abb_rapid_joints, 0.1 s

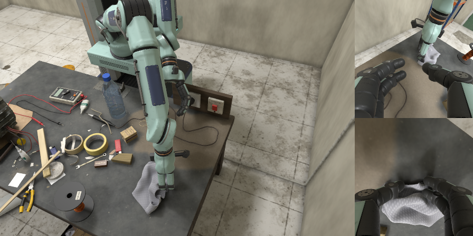R joints 24 47 -33 80 0 51 -1, 513 -668 426, 1 -2 -100, 43 -90 2, 40, tips 0 -32 176, 15 30 178, -15 30 178. L joints -64 65 -9 95 2 -19 114, 454 -468 571, 38 -72 -58, -74 -61 28, 36, tips 0 30 176, 15 -28 178, -15 -28 178. Torso joints 135. Camera 776 -1068 1305, -30 59 -75, 91 41 -4
T_ROB_R: MoveAbsJ [23.6,46.6,-33.3,79.8,-0.5,50.7,-1.3], vmax, fine, tool0;
T_ROB_R: g_MoveTo 39.6;
T_ROB_R: Set_thumb [0.0,-31.9,176.4];
T_ROB_R: Set_index [15.2,30.3,178.1];
T_ROB_R: Set_middle [-15.2,30.1,177.9];
T_ROB_L: MoveAbsJ [-64.1,64.9,-8.6,94.7,2.4,-19.3,114.1], vmax, fine, tool0;
T_ROB_L: g_MoveTo 35.6;
T_ROB_L: Set_thumb [0.0,29.6,176.4];
T_ROB_L: Set_index [15.2,-28.5,178.3];
T_ROB_L: Set_middle [-15.2,-28.5,178.2];
Set_torso [135.3];

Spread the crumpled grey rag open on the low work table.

T_ROB_R: MoveAbsJ [23.7,46.7,-33.2,79.7,-0.4,50.6,-1.4], vmax, fine, tool0;
T_ROB_R: g_MoveTo 40.4;
T_ROB_R: Set_thumb [0.0,-32.2,176.5];
T_ROB_R: Set_index [15.2,30.6,178.2];
T_ROB_R: Set_middle [-15.2,30.8,178.1];
T_ROB_L: g_MoveTo 35.7;
T_ROB_L: Set_thumb [0.0,29.7,176.3];
T_ROB_L: Set_index [15.2,-28.2,178.8];
T_ROB_L: Set_middle [-15.2,-28.5,178.6];
